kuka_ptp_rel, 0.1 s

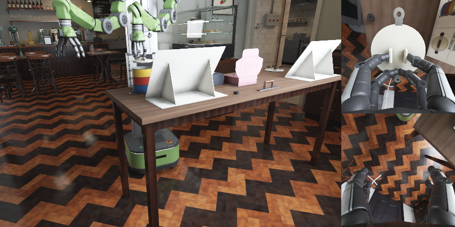R joints 46 3 59 53 114 154 21, 409 -535 1052, 0 0 -100, 67 74 0, 126, tips 18 -74 147, 18 74 147, -18 74 147, -18 -74 147. L joints -42 28 29 51 126 140 -1, 486 -165 1023, 0 1 -100, 98 19 0, 32, tips 18 24 146, 18 -25 146, -18 -5 140, -18 5 140. Torso joints 834. Base. Camera 1797 -447 1160, -88 32 -34, 34 94 -2

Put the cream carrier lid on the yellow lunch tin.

L: PTP_REL {A1 -0.07, A2 0.23, A3 -0.65, A4 0.03, A5 0.54, A6 -0.75, A7 0.61}
L: GRIP(17.6)
